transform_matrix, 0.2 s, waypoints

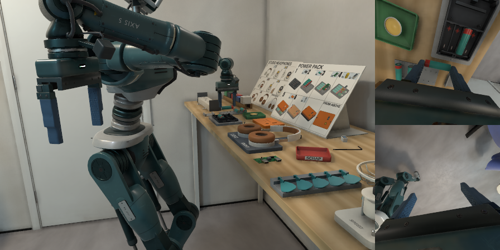R 164 -571 1075, 0 0 -100, 0 -100 0, 110. L 268 513 917, 0 1 -100, -90 -45 -1, 64. Base. Camera 499 -1011 1200, -28 93 -24, 96 27 -4
right matrix: 1.000 0.000 0.000 0.164 0.000 -1.000 0.000 -0.571 0.000 0.000 -1.000 1.075; gripper: 0.110
left matrix: 0.445 -0.895 0.003 0.268 -0.895 -0.445 0.009 0.513 -0.007 -0.006 -1.000 0.917; gripper: 0.064
base: 0.000 0.000 0.000

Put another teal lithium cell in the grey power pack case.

left matrix: 0.291 -0.957 0.004 0.268 -0.957 -0.291 0.009 0.503 -0.007 -0.006 -1.000 0.918; gripper: 0.054
